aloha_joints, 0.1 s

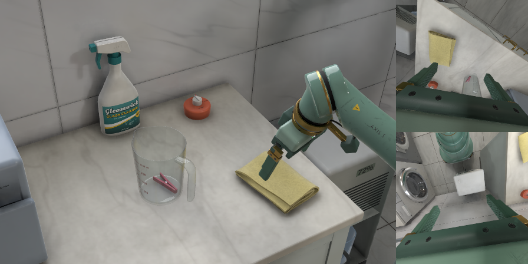R joints 123 12 -99 100 -93 100 -127, 377 6 1205, 0 0 -100, 0 100 0, 110. L joints -50 30 67 129 99 -106 31, 166 548 1001, 31 7 -95, -26 96 -1, 110. Torso joints 409. Camera -478 1116 1750, 67 -39 -63, -49 -87 1
[-0.880, 0.526, 1.164, 2.258, 1.731, -1.856, 0.548, 1.00, 2.146, 0.204, -1.735, 1.737, -1.621, 1.740, -2.216, 1.00, 0.409]

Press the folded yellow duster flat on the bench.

[-0.882, 0.565, 1.261, 2.187, 1.853, -1.983, 0.551, 1.00, 2.148, 0.204, -1.735, 1.736, -1.620, 1.742, -2.217, 1.00, 0.409]
